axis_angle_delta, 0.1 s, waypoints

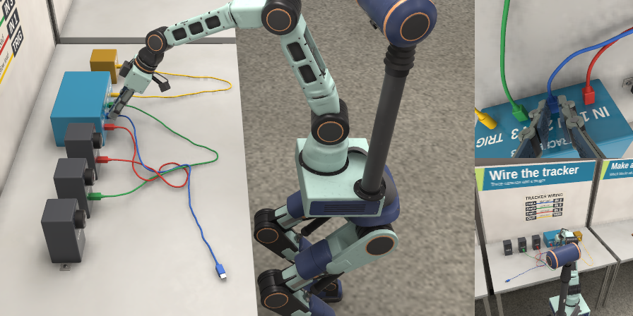R 650 -111 923, 54 1 -84, -1 100 0, 15. Base. Camera 365 1360 1988, -4 -76 -65, -100 4 2

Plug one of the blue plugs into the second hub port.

position: 0.8 0.1 0.0; rotation: -0.14 -0.98 0.13 1.5; gripper: 0.0
base: 0.0 0.0 0.0
